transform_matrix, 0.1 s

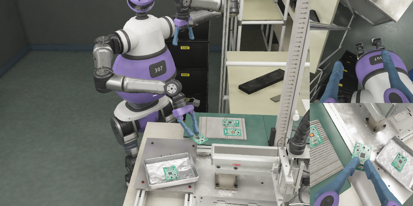R 715 -223 70, 58 3 -81, 4 -100 0, 14. L 297 81 280, 0 0 -100, 0 -100 0, 100. Camera 1568 -983 967, -70 47 -54, 59 81 -6
right matrix: 0.811 0.038 0.584 0.715 0.028 -0.999 0.025 -0.223 0.585 -0.004 -0.811 0.070; gripper: 0.014
left matrix: 1.000 0.001 0.001 0.297 0.001 -1.000 -0.001 0.081 0.001 0.001 -1.000 0.280; gripper: 0.100

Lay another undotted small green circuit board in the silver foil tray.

right matrix: 0.805 -0.124 0.581 0.733 -0.098 -0.992 -0.076 -0.253 0.586 0.004 -0.811 0.070; gripper: 0.009
left matrix: 1.000 0.001 0.000 0.298 0.001 -1.000 -0.001 0.081 0.000 0.001 -1.000 0.280
